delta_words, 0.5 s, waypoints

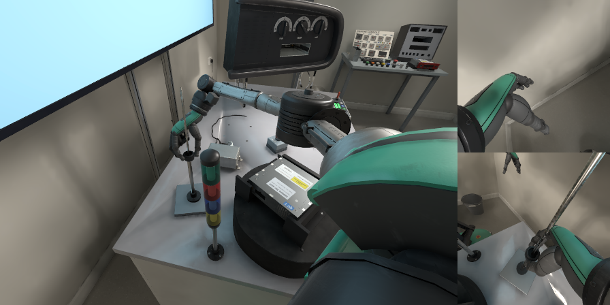R -118 424 501, 14 93 -33, -95 4 -31, 29, tips 14 24 124, 24 68 125, 6 69 125, -10 43 56, -22 42 51. L -498 465 48, 1 100 -1, 97 -1 -23, 96, tips 15 12 123, 21 -106 124, 4 -106 125, -13 -107 122, -28 -104 102. Base. Head -42 38. Camera 1412, 2 64 77, 100 -2 0

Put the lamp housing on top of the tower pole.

R down 13 near 3 tipnear 1 tipright 1 close 14t502515497i499494499m500493498r500500500l500500500 L left 1 B500500500
